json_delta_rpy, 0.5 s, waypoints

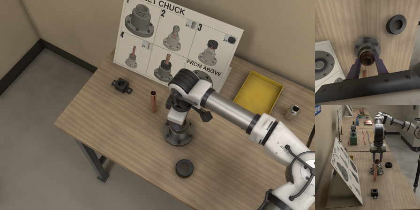R 647 261 96, 0 -1 -100, -99 -13 0, 39. Base. Camera 242 94 1040, 39 24 -89, 52 -86 -1

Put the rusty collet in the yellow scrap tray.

{"arm": {"position": {"x": -0.4, "y": -0.2, "z": 31.0}, "grip": 0.00}, "base": {"forward": -0.1, "left": -0.1, "turn_left": 0.0}}
